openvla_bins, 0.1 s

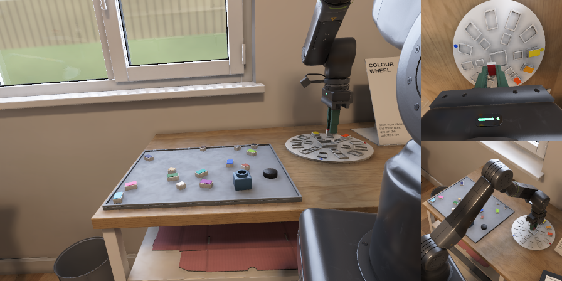R 378 -39 771, 7 94 32, 14 -33 93, 18. Base. Camera 312, -7 -94 -32

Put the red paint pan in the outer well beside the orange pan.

145 130 132 129 123 126 31 128 128 128
